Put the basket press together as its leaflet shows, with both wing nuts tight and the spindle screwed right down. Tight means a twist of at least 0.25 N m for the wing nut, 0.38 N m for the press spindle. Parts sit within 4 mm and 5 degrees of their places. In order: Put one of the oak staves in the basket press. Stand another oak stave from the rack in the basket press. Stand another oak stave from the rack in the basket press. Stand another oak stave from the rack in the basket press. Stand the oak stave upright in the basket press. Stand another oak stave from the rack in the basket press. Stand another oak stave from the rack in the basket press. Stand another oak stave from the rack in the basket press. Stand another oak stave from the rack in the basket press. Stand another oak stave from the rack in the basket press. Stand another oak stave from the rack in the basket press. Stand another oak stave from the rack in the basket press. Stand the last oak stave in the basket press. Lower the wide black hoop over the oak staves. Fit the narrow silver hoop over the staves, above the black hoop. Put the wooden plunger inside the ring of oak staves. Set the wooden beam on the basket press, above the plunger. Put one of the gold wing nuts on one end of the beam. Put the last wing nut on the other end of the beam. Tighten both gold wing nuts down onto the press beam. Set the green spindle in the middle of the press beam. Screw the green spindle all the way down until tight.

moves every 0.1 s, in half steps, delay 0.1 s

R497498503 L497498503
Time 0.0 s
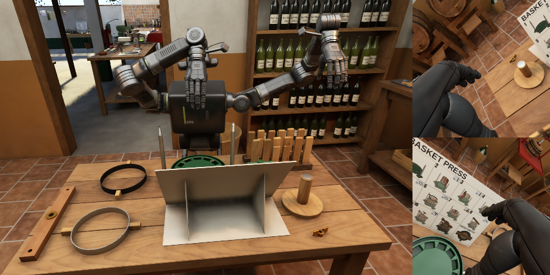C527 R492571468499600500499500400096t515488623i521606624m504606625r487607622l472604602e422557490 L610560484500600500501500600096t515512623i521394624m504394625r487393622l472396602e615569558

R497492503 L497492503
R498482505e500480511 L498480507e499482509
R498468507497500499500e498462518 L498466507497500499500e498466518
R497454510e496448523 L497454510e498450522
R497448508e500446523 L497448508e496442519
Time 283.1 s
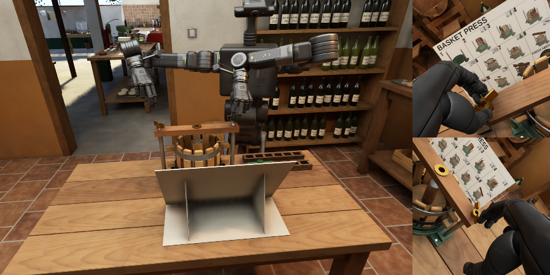C527 R438580494499600500550500414066t515506624i523587626m506587625r490540566l478539559e414553586 L524593480484599496488502599013t515469624i524442626m506440624r490457556l478458551e603531485

L502502499
L500508496
L499510498
L500508500
L503506501
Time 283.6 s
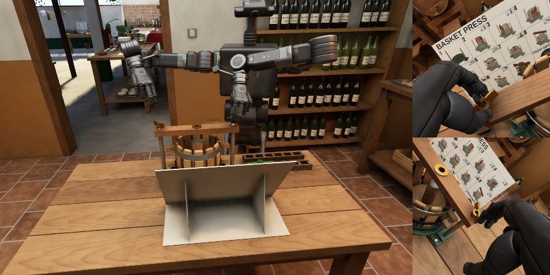C527 R438580493499600500550501414066t515506624i523587626m506587625r490540566l478539559e414553586 L523595480484599496487502599013t515469624i524442626m506440624r490457556l478458551e603532485

L503506501
L503506501
L502506499500504500500
L502506499500516500500
L502504499500530500500e526498501
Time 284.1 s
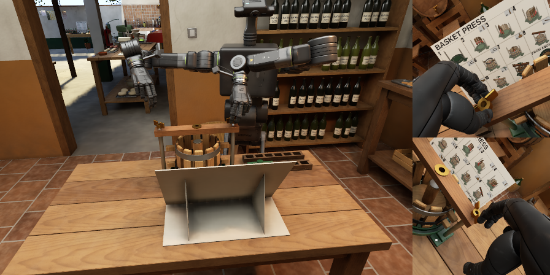C527 R438580494499600500550500414066t515506624i523587626m506587625r490540566l478539559e414553586 L523595480484599496492503600013t515469624i524442625m506441624r490457556l478458551e604533484

L504504499502538499500
L502504499502540499500
L502504499500540500500
L502506499501536502500
L502504499501524502500
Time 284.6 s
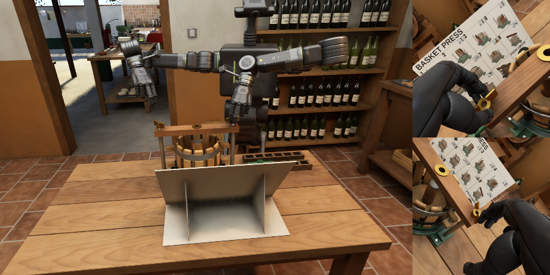C527 R438580494499600500550500414066t515506624i523587626m506587625r490540566l478539559e414553586 L523596479483599501525503597013t516469624i524442625m506441624r490457556l478458551e614534484

L502504499t501481494m500506498
hold
hold
L503494501
L504486500
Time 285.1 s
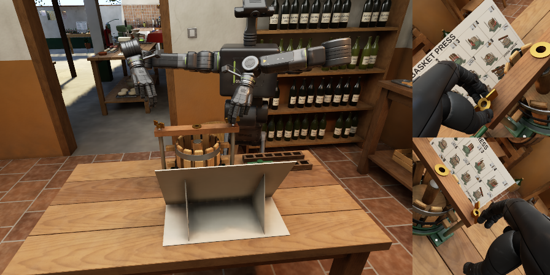C527 R438580494499600500550500414066t515506624i523587626m506587625r490540566l478539559e414553586 L523595480483599502529503596013t515469624i524442625m506441624r490457556l478458551e615535485

L504484500500492500500
L503486501502482499500
L501492502502474499500e473482502
L501496502503470501500
L503498501500466500500
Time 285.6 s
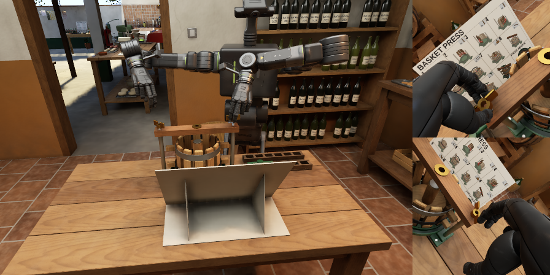C527 R438580494499600500550501414066t515506624i523587626m506587625r490540566l478539559e414554586 L523593479483599501513501599013t515469624i524442625m506440624r490457556l478458551e611532485

L503498501500466500500
L503498501502468499500
L503498501503472501500
L503498501500482500500
L503498501500494500500
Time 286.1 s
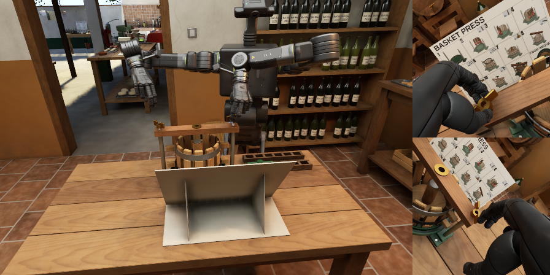C527 R438580494499600500550500414066t515506624i523587626m506587625r490540566l478539559e414554586 L523593479483599498487500599013t515469624i524442625m506440624r490457556l478458551e604531485

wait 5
L502498499
hold
hold
hold
L505504502
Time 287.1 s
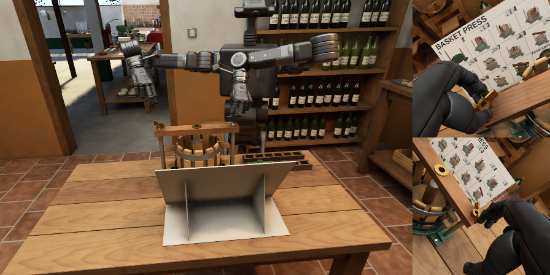C527 R438580494499600500550501414066t515506624i523587626m506587625r490540566l478539559e414554586 L523593479483599498487500599013t515469624i524442625m506440624r490457556l478458551e604531485

L505508502
L505508502
L505506502
L503508501
L503508501
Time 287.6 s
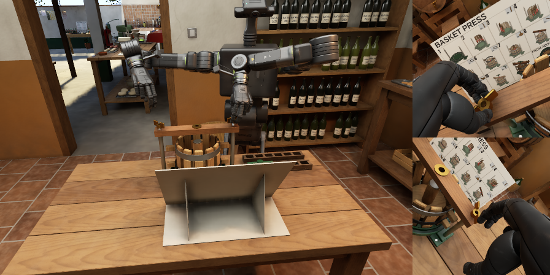C527 R438580494499600500550500414066t515506624i523587626m506587625r490540566l478539559e414554586 L524595479483599498487500599013t515469624i524442625m506440624r490457556l478458551e604532485

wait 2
L503498503
L506498504
L504498505
L502498506
hold
L500496504
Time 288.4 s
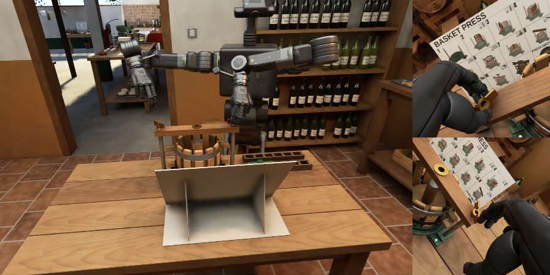C527 R438580493499600500550501414066t515506624i523587626m506587625r490540566l478539559e414554586 L524596480483599498487500599013t515468624i524441626m506440625r490457556l478458551e604533485

L498498501t501483494i497513495m499509496
L500498500
L502498499
L504498499t502485496i499511496m500507498
L506498500t502488497i499510497m501505499
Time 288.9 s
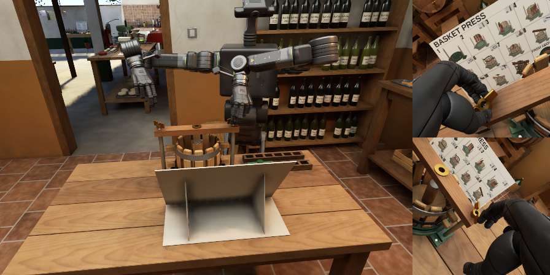C527 R438580494499600500550500414066t515506624i523587626m506587625r490540566l478539559e414554586 L524596479483599498487500599013t514469624i523442625m505440624r490457556l478458551e604533485

L507498502
L506498504t501486496i498509497m500504498
L505498507
L503500507t501484495i497511496m500506497
L501500508t501482494i497512495m500508496
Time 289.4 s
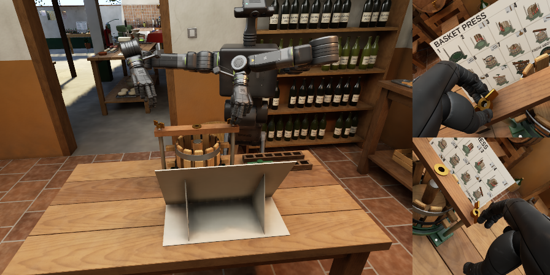C527 R438580493499600500550501414066t515506624i523587626m506587625r490540566l478539559e414554586 L524596480483599498487500599013t515468624i524442626m506440625r490457556l478458551e604533485

L498500505i497513495e488494502
L495500504
L499500503
L503500501500502500500
L503500501500516500500
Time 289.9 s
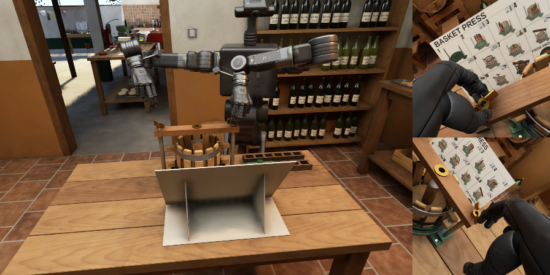C527 R438580493499600500550501414066t515506624i523587626m506587625r490540566l478539559e415553586 L524596480483599498487500599013t514468624i524442626m506439625r490457556l478458551e603532485

L503498501500530500500
L502498499501538502500
L502500499501540502500
L501500502500540500500t503488497i498510496m499506498
L501500502500536500500e535502502
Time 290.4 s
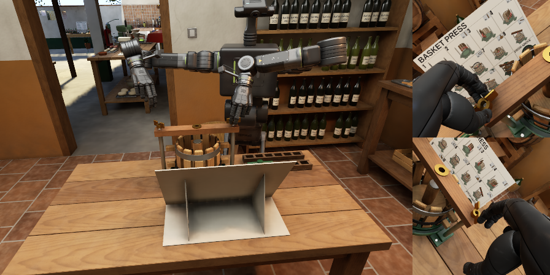C527 R438580494499600500550501414066t515506624i523587626m506587625r490540566l478539559e414553586 L524596480483599503519500598013t514468624i524442626m506440625r490457556l478458551e613534484

L501500502500522500500t503486496i498511496m500507498
Lt502483495i497512496
L501500504500502500500t502481494i497512495m500508497
hold
Li498513495
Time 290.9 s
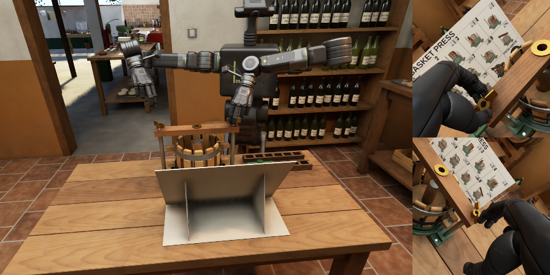C527 R438580493499600500550500414066t515506624i523587626m506587625r490540566l478539559e414553586 L524596479484599504529500596013t514469624i524442625m506440625r490457556l478458551e616534485

R503498497497500499500t500503500i500498500m500497500 Lt502486496i498510497m500506498
R507498474490498495500t500506500i500496500m500495500 Lt501495499i499503499m500502499
R511500446483494489500i500496500m500495500 L503498501t500501500i499499500m500499500
R519510428475492486500t500505500i500496500m500495500 Lt500502500i500499500m500499500
R522520423472492483500t500504500i500495500m500496500 L503496501t500502500i500499500m500498500
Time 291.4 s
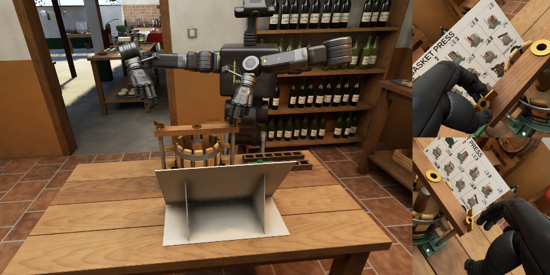C527 R440581483506599489553488416055t515512624i523583626m506582625r490540566l478539559e414553582 L524596480484599505529500596016t514470624i524440626m506439625r490457556l478458551e616534485

R518530435472492483500t500501500i501500500m500499500 L504476505489502498500t500502500i500498500m500498500
R514536452477494485500t500509499i500496499m500495499r500500499l501500499 L505454509475508497500t500505500i500493499m500494500r500501501l500501501
R508526477486496491500t500501500i500498500m500499500r501500500l501500500 L510444515466510496500t501510500i499486499m500489500r500501502
Rt500507500i500495500m500496500r500500499 L515450522464512495500i500488500m500490500r500502506l501502505
R503498501498500501500t500497500i500500501m500501500r500500501 L520474529466510496500i500493500r500501504l501501504
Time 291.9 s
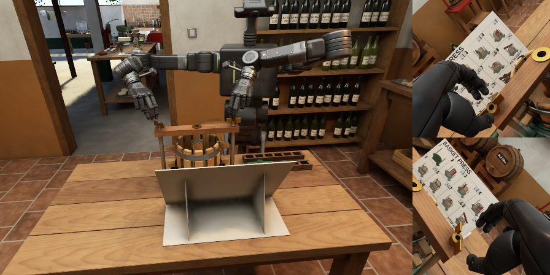C527 R443588472517595475555470422045t515518624i524578625m506577625r490540566l479539559e414554579 L525587481487598485535519592037t515479624i523427625m506428625r490458558l478460553e615527487

R503496501 L522500530471510496500
Rt500496500i500501500 L516508520482506498500r500502503l501501503
Lr500502503e493492503
L503500501r500501503
Lr500500502l500500502
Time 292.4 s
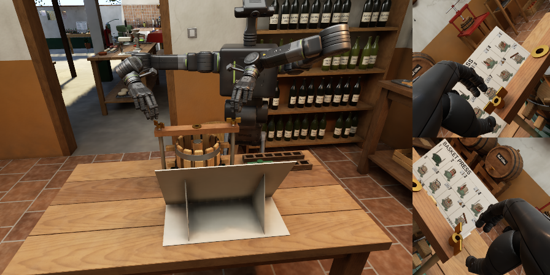C527 R443587472516595475555470422048t515515624i524578626m506578625r490540566l479539559e414554578 L528587485487595472540531586041t515481624i524426625m506426625r490461564l479461558e613524488

hold
Lr500499501
R505496502 Lr500499501
hold
R505496502
hold
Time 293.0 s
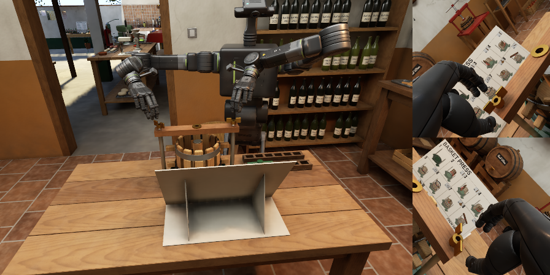C527 R443587472516595475555470422048t515515624i524578626m506578625r490540566l479539559e414554579 L528587485487595472540531586041t515481624i524426625m506426625r490460566l479461559e613524488

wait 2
Lt505498500i500496500m500499500
Lt529483498i501480500m500487503r500501505l500500502
Lt548462485i502459493m500465502r498491535l500500514
Lt546444468i503444477m499442491r494449554l492478540
Lt519437457i502458477m498442479r493405530l482436536
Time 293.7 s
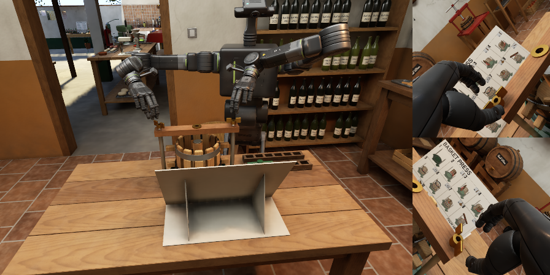C527 R444587473516595475555470422048t515515624i524578626m506578625r490540566l479539559e414554579 L528587485487595472540531586045t555457618i525394622m506400629r490459590l479462569e613524488

Lt492449461i501477483m498464481r495412499l478420509
Lt483472480i500491491l488441486
Lt492492495i498499500m500498498r500487491l498481489
Lt497507506i493522518m500522513r500506504l501496496
Lt495521512i490556528m500569514r502546516l502519511
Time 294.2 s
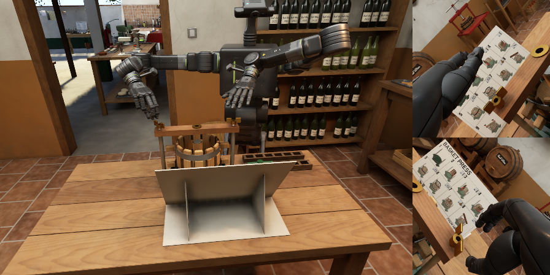C527 R444587473516595475555470422048t515515624i524578626m506578625r490540566l479539559e414554579 L528587485487595472540531586026t559398575i525361602m504354610r483362604l459382590e613524488

Lt484535512i492574522m501595480r505587495l511559509
Lt472543502i498566506m502573454r506583458l517576480
Lt473536495m502532455r505547451l514554459
Lt481522495l509519463
Lt490510497i500506498m500501493
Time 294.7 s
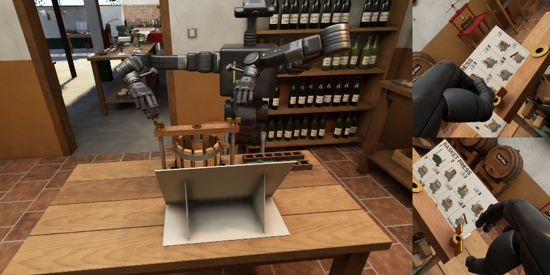C527 R444587473516595475555470422048t515515624i524578626m506578625r490540566l479539559e414554579 L528587485487595472540531586000t530448585i517449626m506456578r490460574l477461568e613524488

Lr500500495l501500495
Rt504502501i500504500m500501501 Lt497501498m500500499r500499496
Rt528515499i501516499m500511502r500499505l500499501 Lt499501498
Rt549538487i502543489m500533502r498507531l499500516 Lt499500498i500499500
Rt548558469i502551479m499560487r494547553l492520540
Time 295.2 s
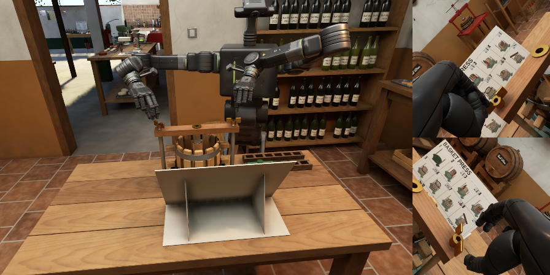C527 R444587473516595475555470422050t533523625i524589625m506586627r490539570l479539561e414554579 L528587485487595472540531586000t521457582i517454624m506457574r490460567l478461559e613524488

Rt520566456i501541478m498559476r489592533l482563537 Lt500499498i500498501
Rt492554461r493590501l481577511 Li500498501
Rt485530478i501509491r500557477l486557488
Rt495509492i499500500m500502498l496522487
Rt498494506i494479517m499478515r502498501
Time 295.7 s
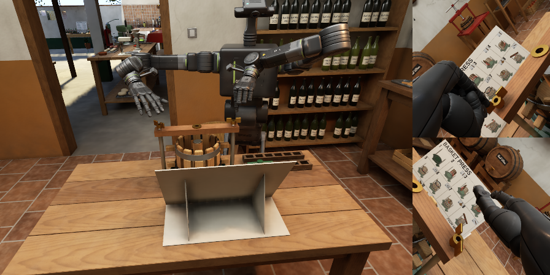C527 R444587473516595475555470422029t560601575i526640601m504651604r481640602l459616592e414554579 L528587485487595472540531586000t521456580i518452625m506457574r490460567l478461559e613524488

Rt493479513i490445528m499431519r503452520l502481511
Rt481465513i493421521m501402486r506410501l512440507
Rt470457501i498432506m503422457r507413462l518427481
Rt472465493m502464457r505451451l514447461
Rt482478494i501487497m501493480l510482467
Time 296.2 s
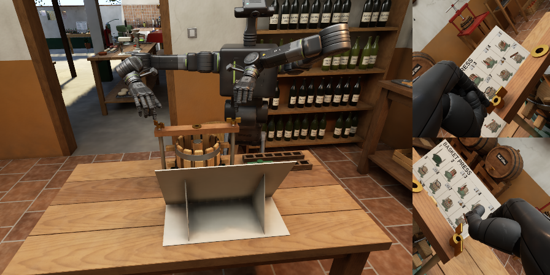C527 R444587473516595475555470422000t536561587i517556627m505546589r489544588l471546587e414554579 L528587485487595472540531586000t521456580i518452625m506457574r490460567l478461559e613524488

Ri500496499m500498493l503497486
Rt496497497m500500495r500500494l501499494
R502508499t498498499l500500495 L497500493
R499524498t498499499 L487504477
R499538496499498498500t499499498 L477508464
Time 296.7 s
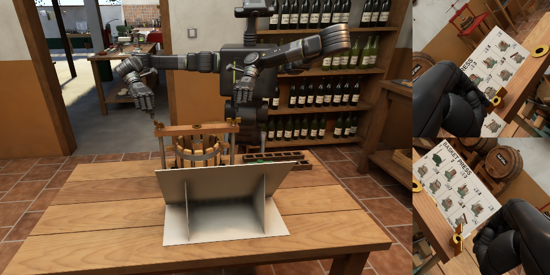C527 R443588472516595475555470422000t523544582i517548625m506544575r490540567l478538560e414555579 L527587484487595472540531586000t521456580i518452625m506457574r490460567l478461559e613525488

R501540497t498500498 L471508458
R504530499 L473512463
R504514500 L483520472e484514493
L492528486498502501500e487514494
R503496503 L498530494
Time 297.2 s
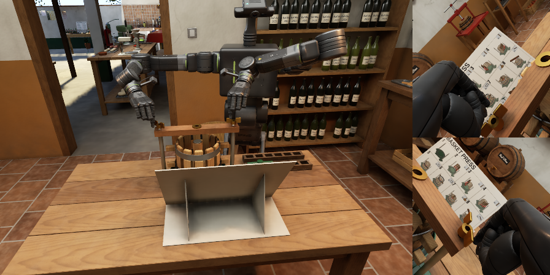C527 R443596472518595474555469422000t521544580i517548625m506544575r490540566l478538559e414556578 L521591475488595472540530587000t521456580i518452625m506457574r490460567l478461559e609529486

R505496513 L497526510
R510496531 L489510528
R520498541 L492504546
R533498536 L505498552
R546498519 L525498544e497492503
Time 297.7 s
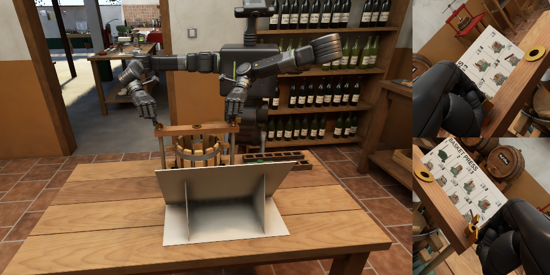C527 R445596477517595474555469422000t521544580i517549625m506544575r490540566l478538559e414556584 L519596480487595472540531586000t521456580i517450625m506457574r490460567l478461559e604531485

R552498497 L541498529i500503499e518492502
R547498478 L550500508e537496501
R532500462 L551500487i500505498e548498503
R508500454e500494455 L539500468
R486498454i499503501e502492461 L521498455i500502499
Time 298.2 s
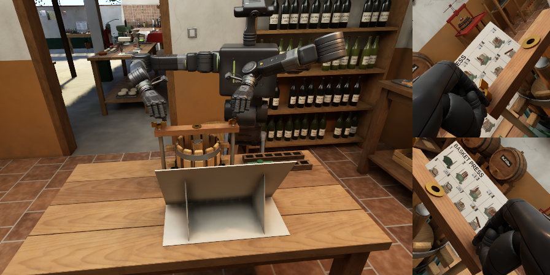C527 R455596474518595475555469422000t521544580i518545623m506544575r490540566l478538559e414556577 L529596484487595472541531586000t521456580i518455623m506457574r490460567l478461559e614530486

R469496463i499504501 L500498451i500501500
R456500481 L478500455i500499501
R451500502i499503501 L462500468
R457500523i499502501 L453498488i499496501
R473498541i500498500 L456498513i499497501
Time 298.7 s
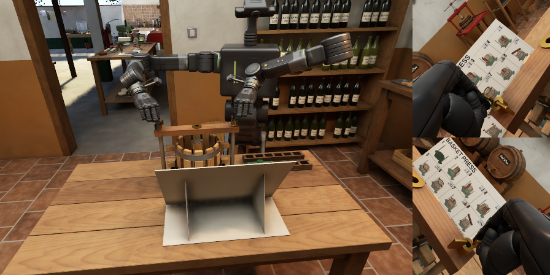C527 R446596468518595475555469422000t521544580i517551625m506544575r490540566l478538559e415555576 L525596474487595472540531586000t521456580i518456623m506457574r490460567l478461559e612532485

R493496548i500497499 L464498535e449492500
R516496547i500499499 L482498548i499497501
R536496538i500499500 L503498552i499497501
R549496522i500498499 L524500546i499498501
R558496499i500497499 L541500534
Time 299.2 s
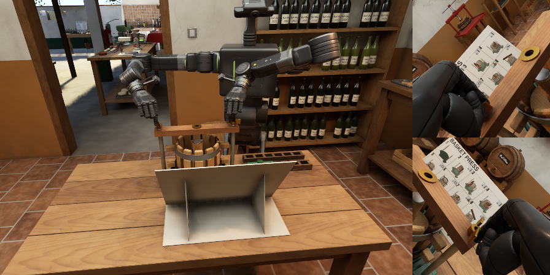C527 R447596478517595474555469422000t521544580i517551625m506544574r490540566l478538559e414556584 L519596483487595472541531586000t521456580i517450625m506457574r490460567l478461559e604531485

R552498478i500497499 L549500511
R537500462i500499500 L551500489i500502499e546494504
R514500454 L542500469i500502499
R491500454i500499500 L527498453
R471498464i500501500 L504498449i499498501
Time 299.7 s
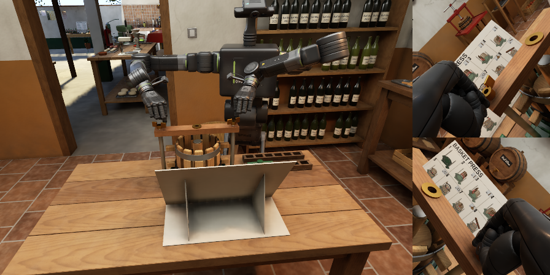C527 R455596471518595475555469422000t521544580i518544623m506544574r490540566l478538559e415556575 L530596482487595472541531586000t521456580i518455624m506457574r490460567l478461559e616531486

R458500480i499503501 L482498453i499498501
R452500499 L463498469e471500496
R457498521i499503500 L453498488i499496501e454498496
R469498537i499503500 L452498510i499496501e447500497
R488498547i499503500 L463498531e451498500
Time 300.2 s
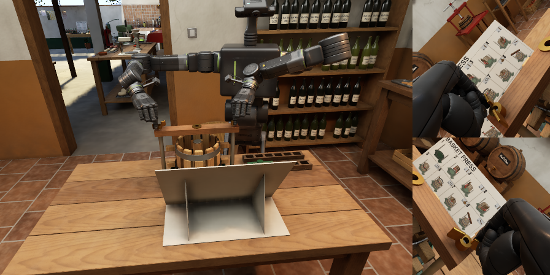C527 R445596470518595474555469422000t521544580i517547624m506544574r490540566l478538559e414556577 L523596474487595472540531586000t521456580i518454624m506457574r490460567l478461559e609531485

R512500547i499504501 L481496544i499496501
R533500541 L501498553i499496501
R548498524i499504501 L522498547i499495501
R553498503 L540498536
R547496482 L550498513
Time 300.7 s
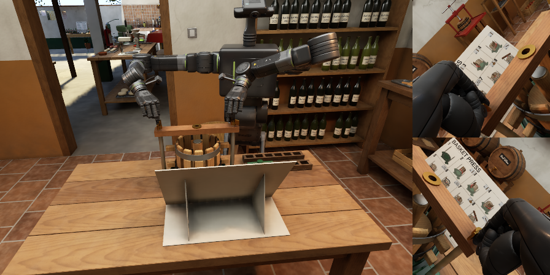C527 R449597478517595474555469422000t521544580i517547624m506544574r490540566l478538559e414557584 L521596484487595472541531586000t521456580i517451625m506457574r490460567l478461559e605531485

R536496465e500490461 L552498491i499499500e546494504
R514498454 L540500472e546494504
R491498450 L524500456
R472500461 L503500452i499495501
R459498477i499506502 L481498451
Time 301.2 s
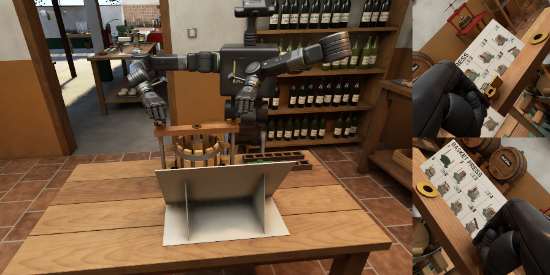C527 R453597469518595475555469422000t521544580i517546624m506544574r490540566l478538559e415555573 L530596480487595472541531586000t521456580i518454624m506457574r490460567l478461559e616531486

R452498499i499506502 L466498466i499495502
R456498519 L456498485i499494502e458500497
R469498537 L454498509i499494501e448496499
R488498547i499500500 L461498528i499496501
R512498549i500499500 L478498543
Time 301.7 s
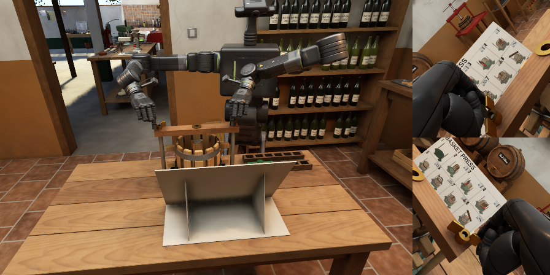C527 R443597472517595474555469422000t521544580i516555627m506544574r490540566l478538559e414556579 L521596475487595472540531586000t521456580i517450625m506457574r490460567l478461559e606531485

R534498543 L499498552
R549496526i500497499 L521498548i499499500
R562496506i500497499 L540500536e510494503
R554496484i501495498 L551498515i500501499e529490504
R539498463i501495499 L551498493
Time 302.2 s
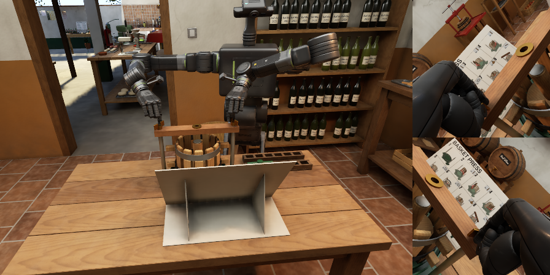C527 R451596478517595474555469422000t521544580i517549625m506544574r490540566l478538559e414556582 L523596486487595471541531586000t521456580i517449625m506457574r490460567l478461559e607530485

R524498463 L539498485
L521500488i499498500
hold
R500498500i499504501
Ri499504502
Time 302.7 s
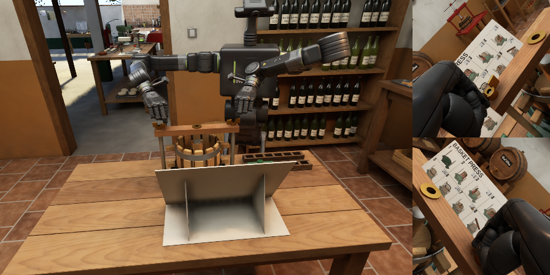C527 R455596473518595475555469422000t521544580i518543623m506544574r490540566l478538559e414556577 L529596484487595472540531586000t521456580i517454624m506457574r490460567l478461559e613530486

Ri499504502 Li499497501
Ri499504502 Li500498501
Ri499505501
Ri499506501
R500498496 L503498497i499497501
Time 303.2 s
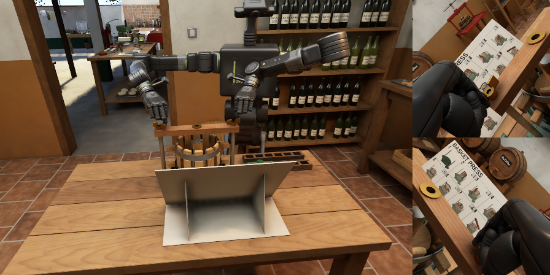C527 R455596473517595474555469422000t521544580i518545623m506544574r490540566l478538559e414556577 L529596484487595472540531586000t521456580i518453624m506457574r490460567l478461559e612530486

R494498483i498509503 L507498480
R485498472 L509500462
R474498471i500499500 L500500455i499496501
R467498481i500496499 L486500458e496502500
R463498497i501495498 L473498470i499495502e478496500
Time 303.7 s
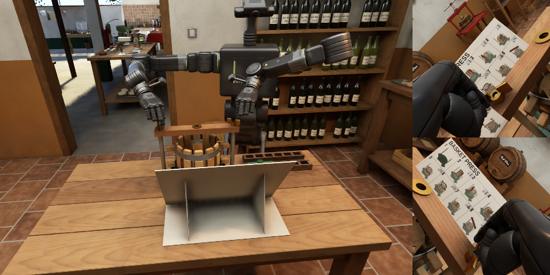C527 R451596468518595475555469422000t521544580i517550625m506544574r490540566l478538559e415556573 L529596477487595472541531586000t521456580i518455624m506457574r490460567l478461559e615531485

R462498513i501495498 L464498484
R470498529i501495498 L461498504i499495502
R480498538i501494498 L465498520
R499500541i501493498 L477496535
R514498542i500495498 L488496541
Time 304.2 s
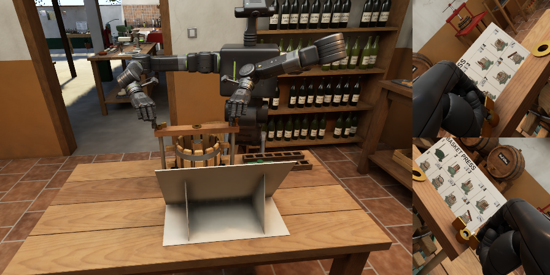C527 R444596472517595474555469422000t521544580i517548624m506544574r490540566l478538559e414557580 L520596476487595472540531586000t521456580i517450625m506457574r490460567l478461559e606531485

R526498533i501493497 L502498540500500500500i500501500
R531498525 L512498536
R534498517i501494497 L518498530i500503499e497490503
R537498513i501497498 L523498526i501506499
R538498511 L525498520i501510498
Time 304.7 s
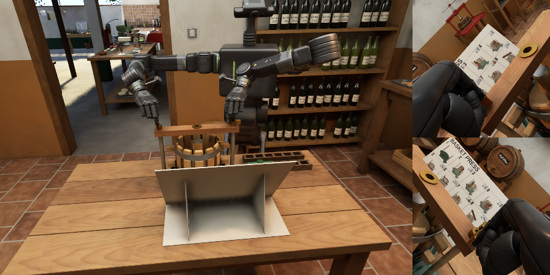C527 R446597477517595473554469422000t521543580i518544623m506544574r490540566l478538559e414557585 L520596483487595472540531586000t521456580i515439628m506457574r490460567l478461559e605530485

R540498510i500500499 L524498517i502513497
L522498513i502516496
Ri500502500 Li503519495
R537498512502496499500 Li503521494
Ri499503501 Li503523494
